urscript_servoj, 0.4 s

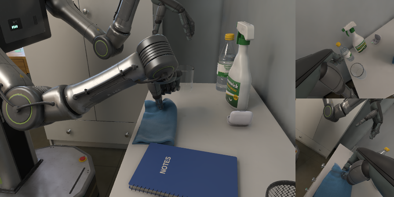R joints 41 23 76 74 -101 -64, 686 -208 49, 0 22 -97, 2 97 22, 0, tips 14 47 147, 20 64 150, 8 53 75, -12 49 68, -26 49 61. L joints 55 -10 100 -14 -116 12, 708 44 208, 0 0 -100, -100 0 0, 114, tips 18 13 147, 25 -124 148, 5 -124 149, -15 -125 145, -33 -123 122. Torso joints 648. Camera 757 -850 364, -15 89 -42, 99 15 -4
servoj([0.7242, 0.3961, 1.3227, 1.2951, -1.7543, -1.1249]) # right
rq_move(255) # right
set_thumb([0.014, 0.047, 0.147]) # right
set_index([0.020, 0.064, 0.150]) # right
set_middle([0.008, 0.053, 0.075]) # right
set_ring([-0.012, 0.049, 0.068]) # right
set_little([-0.026, 0.049, 0.061]) # right
servoj([0.9639, -0.1692, 1.7442, -0.2367, -2.0221, 0.2132]) # left
rq_move(0) # left
set_thumb([0.018, 0.013, 0.147]) # left
set_index([0.025, -0.124, 0.148]) # left
set_middle([0.005, -0.124, 0.149]) # left
set_ring([-0.015, -0.125, 0.145]) # left
set_little([-0.033, -0.123, 0.122]) # left
set_torso([0.648])

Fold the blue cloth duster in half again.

servoj([0.7043, 0.5051, 1.2368, 1.6150, -1.6722, -1.2024]) # right
set_thumb([0.023, 0.083, 0.130]) # right
set_index([0.027, 0.026, 0.128]) # right
set_ring([-0.012, 0.051, 0.067]) # right
set_little([-0.025, 0.048, 0.061]) # right
